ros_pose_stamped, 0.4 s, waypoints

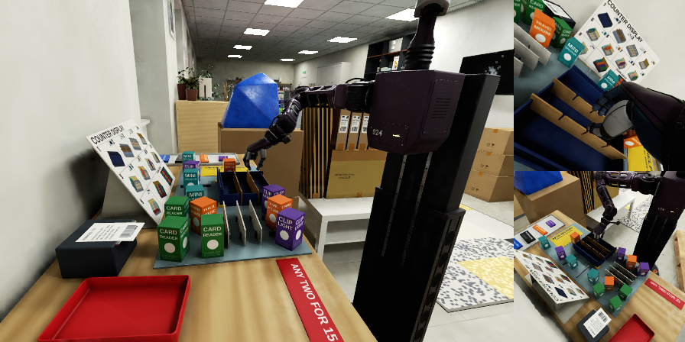R 386 -333 114, 10 -4 -99, 95 -30 11, 20, tips 12 23 105, 20 56 106, 5 55 105, -9 33 55, -18 32 50. Base. Camera 781 471 386, -43 -85 -30, -90 44 4
pose: {position: {x: 0.3862, y: -0.3330, z: 0.1139}, orientation: {x: 0.807, y: 0.588, z: 0.029, w: 0.046}}
gripper: {position: 0.0201}
thumb: {thumb_x: 0.0123, thumb_y: 0.0228, thumb_z: 0.1045}
index: {index_x: 0.0200, index_y: 0.0557, index_z: 0.1058}
middle: {middle_x: 0.0052, middle_y: 0.0554, middle_z: 0.1052}
ring: {ring_x: -0.0086, ring_y: 0.0334, ring_z: 0.0554}
little: {little_x: -0.0181, little_y: 0.0324, little_z: 0.0497}
base: {forward: 0.0000, left: 0.0000, turn_left: 0.000}

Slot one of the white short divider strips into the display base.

pose: {position: {x: 0.3854, y: -0.3308, z: 0.1146}, orientation: {x: 0.807, y: 0.588, z: 0.028, w: 0.047}}
gripper: {position: 0.0202}
thumb: {thumb_x: 0.0123, thumb_y: 0.0223, thumb_z: 0.1049}
index: {index_x: 0.0194, index_y: 0.0561, index_z: 0.1060}
ring: {ring_x: -0.0087, ring_y: 0.0333, ring_z: 0.0555}
little: {little_x: -0.0176, little_y: 0.0325, little_z: 0.0490}
base: {forward: 0.0041, left: -0.0136, turn_left: -0.027}
